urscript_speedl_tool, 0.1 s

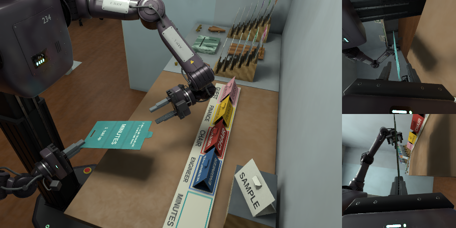R -310 665 594, 67 -8 73, 20 98 -7, 0. L -53 616 692, -87 28 -41, 37 92 -15, 42. Base. Camera 783, 0 66 75, 100 0 0

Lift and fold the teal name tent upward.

speedl(in_tool([-0.033, 0.019, 0.021, 0.06, 0.34, -0.10]), a=5) # right
rq_move(254) # right
speedl(in_tool([-0.054, -0.008, 0.061, 0.31, -0.37, -0.44]), a=5) # left
rq_move(158) # left
set_base([0.000, 0.000, 0.00])
